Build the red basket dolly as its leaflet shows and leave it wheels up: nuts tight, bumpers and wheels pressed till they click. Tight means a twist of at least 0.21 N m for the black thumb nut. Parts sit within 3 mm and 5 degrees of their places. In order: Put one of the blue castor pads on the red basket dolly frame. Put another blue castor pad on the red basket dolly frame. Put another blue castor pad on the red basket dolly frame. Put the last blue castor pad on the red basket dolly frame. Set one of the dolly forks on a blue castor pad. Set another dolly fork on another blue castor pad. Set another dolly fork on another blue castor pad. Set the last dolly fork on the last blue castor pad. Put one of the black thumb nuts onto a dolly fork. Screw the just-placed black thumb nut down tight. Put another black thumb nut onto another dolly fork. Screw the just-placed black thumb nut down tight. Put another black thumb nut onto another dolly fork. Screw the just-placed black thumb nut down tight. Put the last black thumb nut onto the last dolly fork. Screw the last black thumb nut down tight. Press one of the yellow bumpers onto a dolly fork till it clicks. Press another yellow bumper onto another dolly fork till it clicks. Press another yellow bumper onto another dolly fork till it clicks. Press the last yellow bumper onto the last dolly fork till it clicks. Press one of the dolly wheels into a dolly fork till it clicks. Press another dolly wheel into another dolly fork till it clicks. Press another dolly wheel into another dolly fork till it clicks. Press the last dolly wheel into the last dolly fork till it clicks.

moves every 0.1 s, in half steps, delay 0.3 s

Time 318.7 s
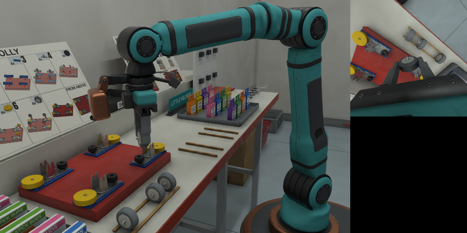C518 R478576449500600499525499403048

R500496590502546501500
R501504581502548501500
R502516571500548500500
R503530563500548500500
R502546549500546500500
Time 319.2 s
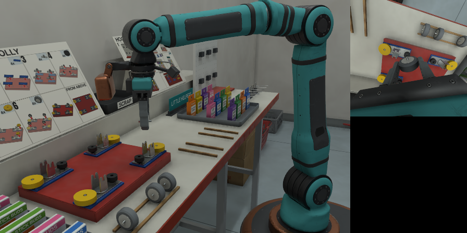C518 R477574469500600500490500401048

R504556537502544501500
R501556522502536501500
R503548512502528501500
R502528505500516500500
hold
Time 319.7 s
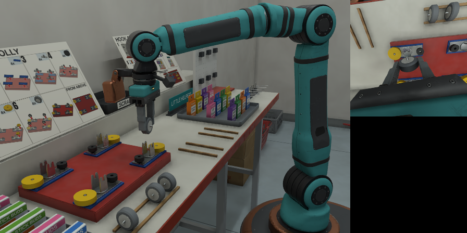C518 R477584477500600500460500408048

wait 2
R504498500
R504502500499500502500
R504510500
R502520501
R502530501
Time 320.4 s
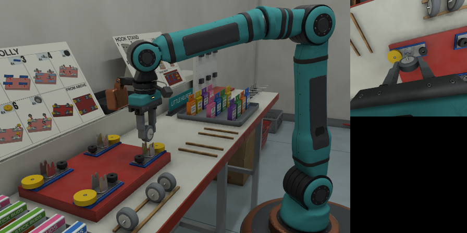C518 R477588478500600500454500411048

R502538501
R502536501
R504534502
R504526502
R502518501
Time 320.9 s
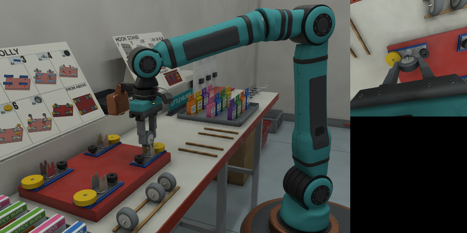C518 R477594478499600500454500411048

R502510501
hold
hold
R502500501
R502492501
R502490501
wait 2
R504490502500500500514
